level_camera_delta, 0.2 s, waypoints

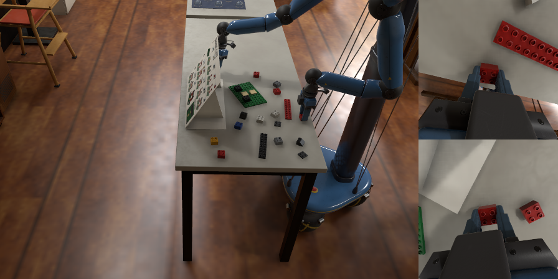R 74 1168 1859, -16 97 -15, -67 0 74, 31. L 501 1181 1481, 0 100 0, -12 0 99, 30. Base. Camera 1203, 2 67 74, 100 -4 0

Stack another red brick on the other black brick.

R507468498500502500469 L500500500500500500470 B500500500
